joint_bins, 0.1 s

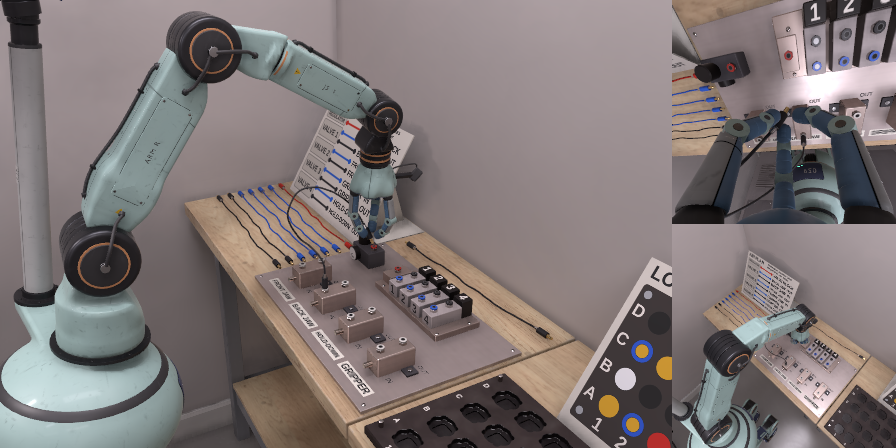R joints 11 20 94 8 58 125, 489 -70 150, 1 10 -100, -77 -63 -7, 15, tips 0 -14 150, 17 10 146, -11 6 151. Torso joints 255. Camera -279 -1015 755, 53 73 -44, 81 -59 -2

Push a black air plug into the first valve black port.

131 130 126 132 130 136 1 128 128 128 128 128 128 128 128 128 128
